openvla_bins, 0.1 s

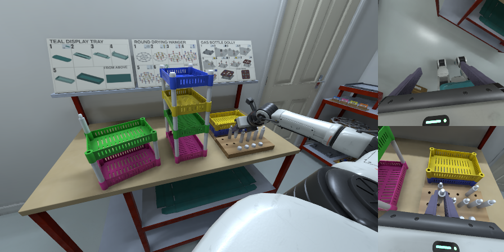R 266 18 780, -13 27 95, 98 -9 16, 18. L -238 281 108, 0 87 50, 63 -39 67, 128. Base. Head -51 30. Camera 529, 0 -87 -50

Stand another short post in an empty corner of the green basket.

127 128 126 128 128 128 1 128 128 128 128 128 128 255 128 128 128 128 128
